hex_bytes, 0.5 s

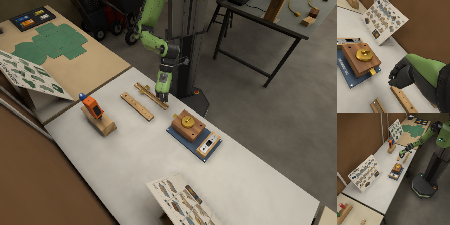R -12 664 510, 0 100 -3, -30 -3 -95, 0, tips 15 40 125, 24 54 126, 7 52 125, -10 41 62. Base. Camera 806, 0 84 54, 100 -1 0

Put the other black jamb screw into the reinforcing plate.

C217917CF8218344B0FFF800800800800800800800800800800800800800800800
